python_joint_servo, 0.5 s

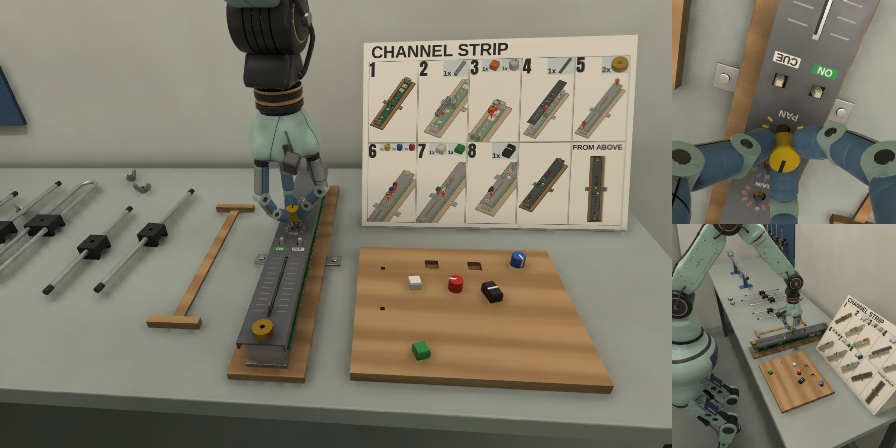R joints -6 27 109 -1 37 -88, 453 48 76, 0 0 -100, -7 100 0, 12, tips 0 -14 146, 13 7 145, -11 6 146. Torso joints 280. Base. Camera -7 -226 404, 76 34 -56, 38 -92 -5
arm.servo_j([-0.100, 0.464, 1.900, -0.016, 0.646, -1.533])
arm.gripper.move(0.012)
arm.move_thumb(0.000, -0.014, 0.146)
arm.move_index(0.013, 0.007, 0.145)
arm.move_middle(-0.011, 0.006, 0.146)
torso.move(0.280)
base.move(0.000, 0.000, 0.000)

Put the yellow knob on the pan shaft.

arm.servo_j([-0.096, 0.475, 1.900, -0.014, 0.635, -1.538])
arm.gripper.move(0.000)
arm.move_thumb(0.000, 0.005, 0.135)
arm.move_index(-0.011, -0.006, 0.129)
arm.move_middle(0.013, -0.008, 0.128)
